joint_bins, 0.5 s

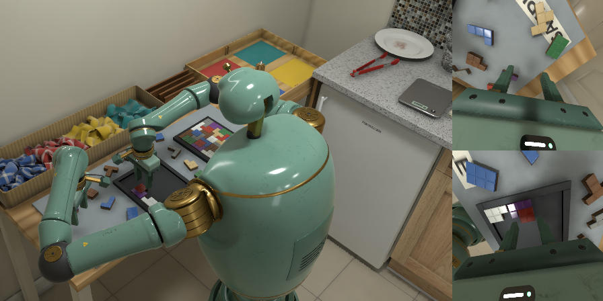R joints 103 -4 -98 85 -120 99 -31, 445 97 55, 0 0 -100, 100 -1 0, 39. L joints 71 67 -54 118 126 -126 -58, 449 335 83, 0 0 -100, -53 85 0, 56. Torso joints 226. Base. Camera -439 812 1215, 46 -59 -67, -73 -67 9

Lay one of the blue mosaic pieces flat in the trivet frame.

129 166 129 164 124 130 151 167 128 128 128 128 128 128 128 131 128 128 128 128
